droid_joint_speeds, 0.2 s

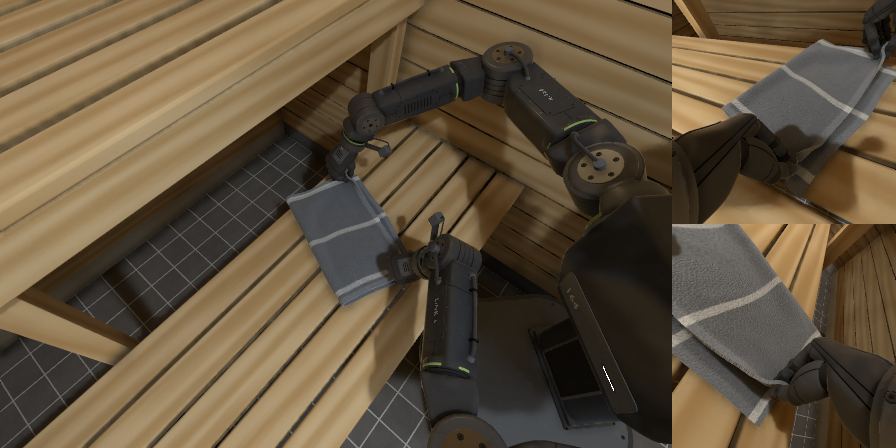R joints 48 85 -62 96 86 -57 -19, 437 -481 43, -23 -22 -95, 86 42 -31, 0, tips 12 29 106, 17 42 105, 3 43 106, -11 38 103, -24 40 92. L joints 72 -9 -98 97 47 -75 125, 329 -237 38, -31 -42 -85, -94 -2 35, 0, tips 12 -31 105, 17 -37 104, 3 -42 105, -11 -38 103, -23 -40 92. Torso joints 347. Camera 520 92 756, -5 -52 -85, -100 8 1

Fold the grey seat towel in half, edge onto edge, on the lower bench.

[-0.06, 0.03, -0.05, -0.04, 0.03, 0.02, -0.06, 1.00, 0.000, 0.000, 0.000, 0.000, 0.000, 0.000, 0.000, 0.000, 0.000, 0.000, 0.000, 0.000, 0.000, 0.000, 0.000, -0.18, -0.02, 0.08, -0.03, -0.14, -0.10, -0.07, 1.00, 0.000, 0.000, 0.000, 0.000, 0.000, 0.000, 0.000, 0.000, 0.000, 0.000, 0.000, 0.000, 0.000, 0.000, 0.000, 0.001]
